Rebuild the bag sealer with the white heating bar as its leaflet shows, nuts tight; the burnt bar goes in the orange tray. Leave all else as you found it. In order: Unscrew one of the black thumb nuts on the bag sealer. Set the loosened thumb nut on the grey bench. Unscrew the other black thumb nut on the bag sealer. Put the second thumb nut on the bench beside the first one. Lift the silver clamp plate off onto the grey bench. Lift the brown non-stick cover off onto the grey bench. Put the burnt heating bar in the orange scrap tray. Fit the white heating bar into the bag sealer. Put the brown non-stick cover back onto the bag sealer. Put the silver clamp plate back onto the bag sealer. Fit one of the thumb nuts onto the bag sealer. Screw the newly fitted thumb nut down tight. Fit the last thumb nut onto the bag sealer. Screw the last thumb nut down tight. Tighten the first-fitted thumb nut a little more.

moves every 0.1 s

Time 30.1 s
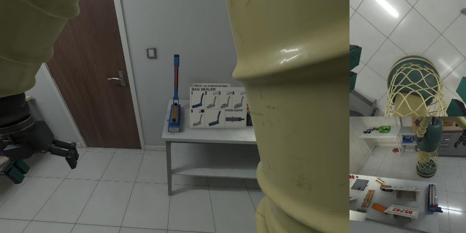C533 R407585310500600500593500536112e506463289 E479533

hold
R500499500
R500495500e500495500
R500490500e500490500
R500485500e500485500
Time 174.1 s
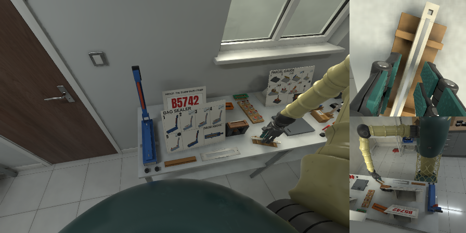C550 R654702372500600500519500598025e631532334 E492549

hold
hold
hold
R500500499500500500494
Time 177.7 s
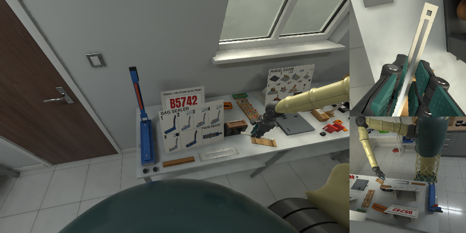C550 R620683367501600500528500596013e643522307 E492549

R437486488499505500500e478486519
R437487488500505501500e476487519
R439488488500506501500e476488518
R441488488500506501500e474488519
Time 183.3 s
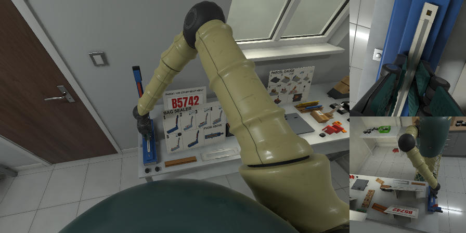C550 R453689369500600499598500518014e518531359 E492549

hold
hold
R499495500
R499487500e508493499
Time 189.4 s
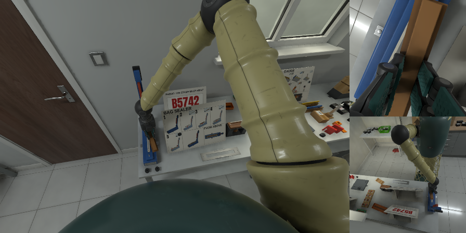C550 R457676366500600500595500532020e528520357 E492549

R477509516501518500500
R486515509501511501500
R494519504500505501500
R499517501e494514504
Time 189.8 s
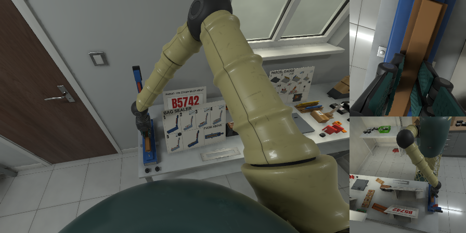C550 R452683370500600500598500518020e520525358 E492549

R500512501e497510503
R501507500e498505501
Re499501500
hold
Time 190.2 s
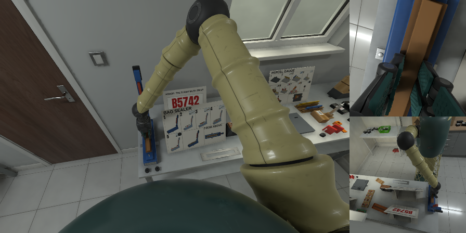C550 R452685370500600500598500518020e520528359 E492549

hold
hold
R500501500
R500502500
R500503500
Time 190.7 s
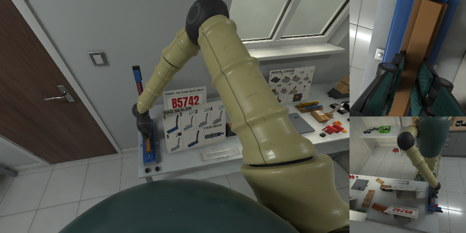C550 R453686370500600500598500518020e519528359 E492549

R500504500
R500505500
R499505500
R499504500
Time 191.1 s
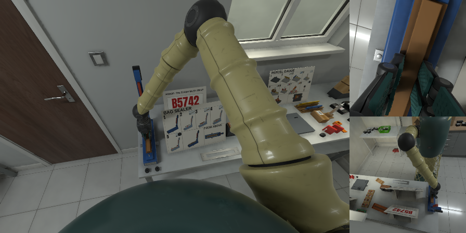C550 R452688370500600500598500518020e518530359 E492549

R500504500
hold
hold
R499500500
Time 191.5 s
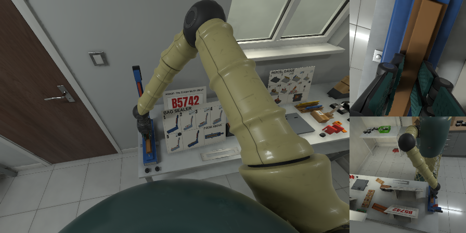C550 R452688370500600500598500518020e518530359 E492549

hold
R499500500500500500515
hold
hold
hold
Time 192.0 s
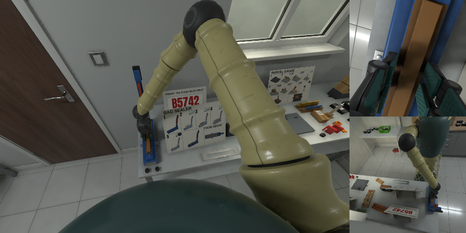C550 R452689370500600500598500518035e518530359 E492549

R500498500
R501491499e505495500
R502484498e508488498
R507482492500498500500e508483496
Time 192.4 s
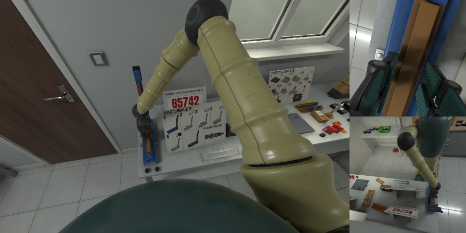C550 R453685370499600500598500518035e519528358 E492549

R514483483500494500505e509480494
R523485475500489500500e511477492
R531488469500486500500e513476491
R539490468500483499500e514476491
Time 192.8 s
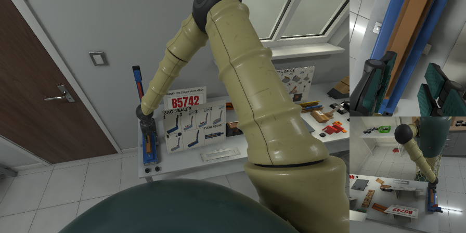C550 R462679360499600501595501533040e524517355 E492549

R543493470500482499505e515478492
R548496475499481500500
R551498481499480500506
R552501487500481499500e522489498
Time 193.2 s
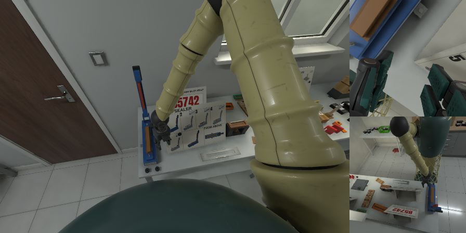C550 R482676349499600500581501558052e531508352 E492549

R552503491500481499505
R552505494499480499500
R552506497499481499506
R553508499500481499500
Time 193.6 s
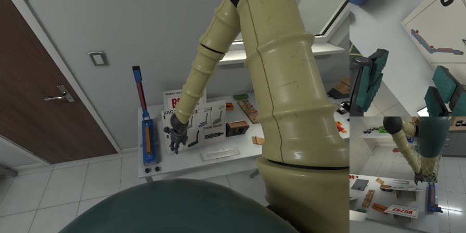C550 R505679346499600500561501579064e542506352 E492549

R553509500500481500504
R554510500500481500500
R553510501500481499504
R553511502500481499500
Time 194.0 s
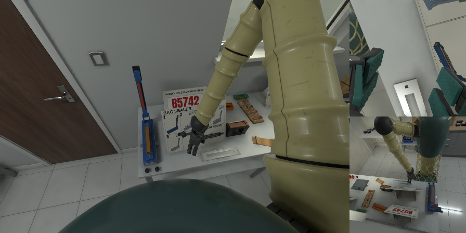C550 R526682346499600500539501592071e558509353 E492549

R553511503500481499503e532506500
R552510503501481499500e529505499
R551509503501481499500e527505498
R549510503500481499500e528506499
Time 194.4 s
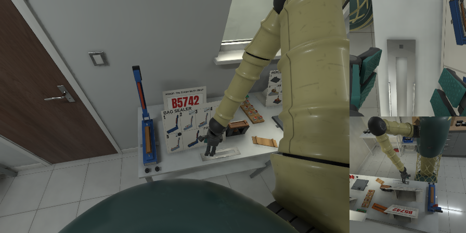C550 R552687348499600500506500600075e573511353 E492549

R547512502500482499500e528509499
R540513502500486499500
R530514501500489499500
R516515501500494499500
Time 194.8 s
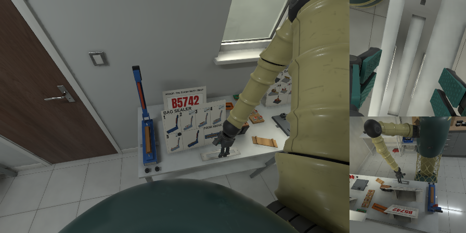C550 R569693348500600500483500599075e584516353 E492549

R505515500500498500500
R500510500
R500503500
hold
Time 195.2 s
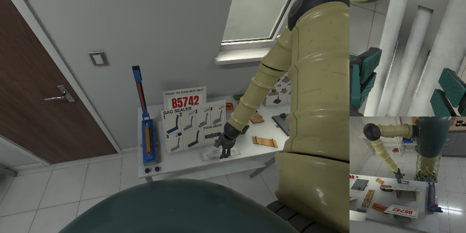C550 R571697348500600499482501598075e587520354 E492549

hold
hold
hold
R499500500
hold
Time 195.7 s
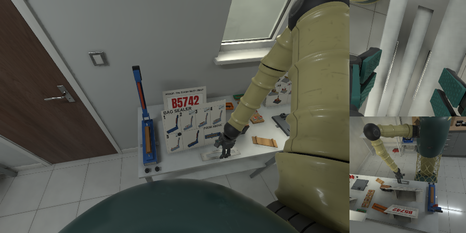C550 R571697348500600500482500598075e587520354 E492549

hold
hold
R499507500500500500503
R500514499500500500493
R501518499
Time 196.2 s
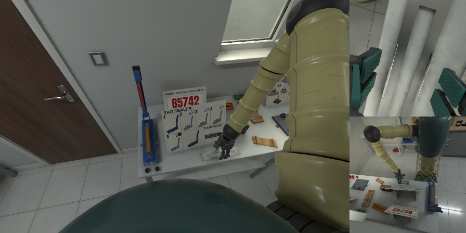C550 R571701348500600499482501598068e589524355 E492549

R501517500
R500514499
R500510499
R500505500
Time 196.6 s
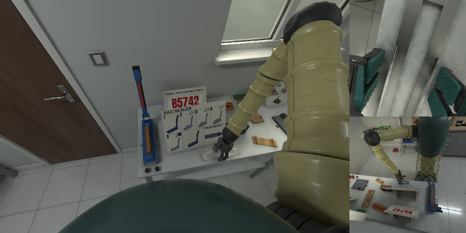C550 R571707348500600499482501598068e592531357 E492549

hold
hold
R499500499501500499477
hold
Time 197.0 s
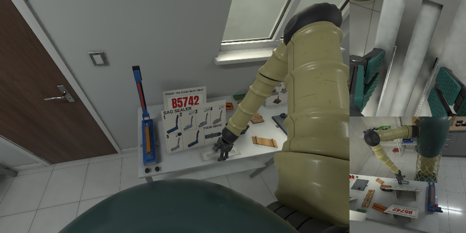C550 R571707348500600500482500598068e592531357 E492549

R500500499500500500500
hold
hold
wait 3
R500490500
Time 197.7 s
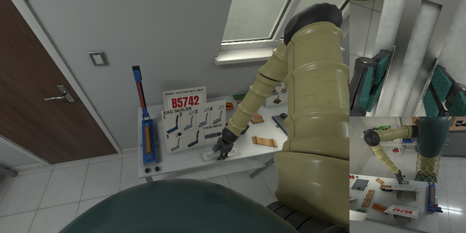C550 R571707348500600500482500598053e592532357 E492549

R499480500e490478495
R492470499500502500500e481469493
R482464497500505500500e473463492
R469463496500508500500e464463493
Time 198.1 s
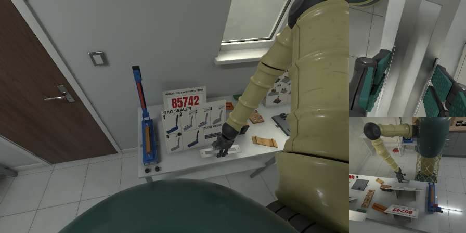C550 R566694347500600501487499599053e586519354 E492549

R457464495499511500500e457465493
R451469494499512499500e453470494
R449474495500513500500e451475493
R447477496500513500500e448478492
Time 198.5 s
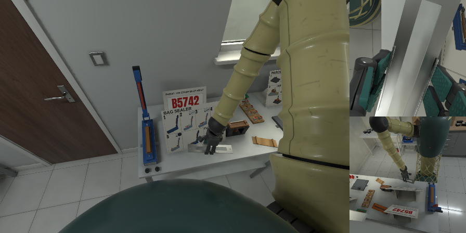C550 R545681345500600500506500600053e567506351 E492549

R444479495499513500500e443479490
R443481496500513501500e438480488
R445484497500512501500e434482484
R451486499500511500500e439485482
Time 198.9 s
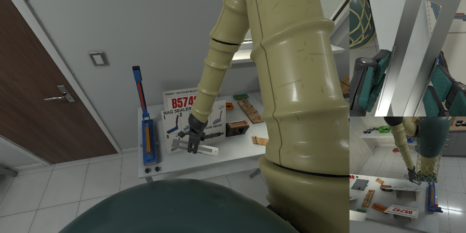C550 R523674344500600500523500597053e540497345 E492549

R458490500500510500500e451490483
R461492501500511501500e474494489
R456493503500514501500e500501500
R449493506500517501500
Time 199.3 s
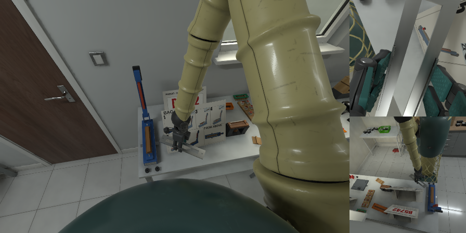C549 R502670345501600500544499590053e527494341 E492549

R448496510499520501500
R449499514500522501500
R452501518500523501500
R454502520500524500500e488516508
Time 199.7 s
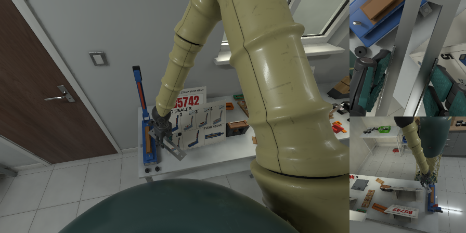C549 R480670351501600499571500570053e524499344 E492549

R457505524500524500500e488519510
R459507526501525501500e487521511
R459508527501525501500e484521509
R461509527501523500500
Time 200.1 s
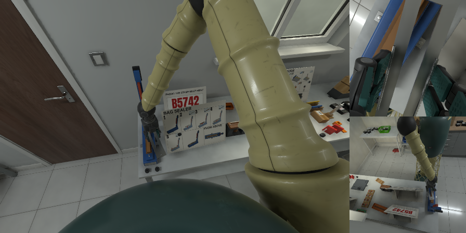C550 R462673362500600499592500539053e519508349 E492549

R466510524500520500500
R474511520501516500500
R486515513501510501500
R494516507501505501500
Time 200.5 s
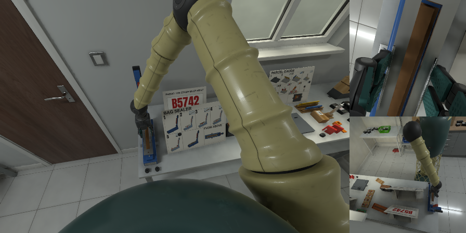C550 R453678369501600499598500520053e511517350 E492549

R499515502
R500512500
R500507499
hold
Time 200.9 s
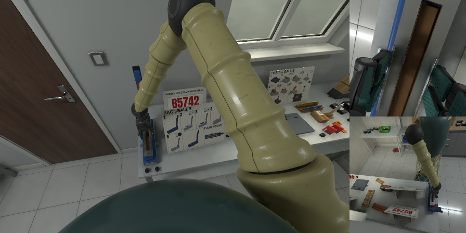C550 R452684370500600500598500518053e507521351 E492549

hold
R501499500
hold
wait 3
R501499500
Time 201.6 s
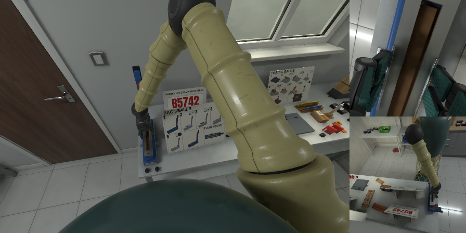C550 R452683370500600500598500519053e507520351 E492549

hold
hold
hold
R500500499
R500502499
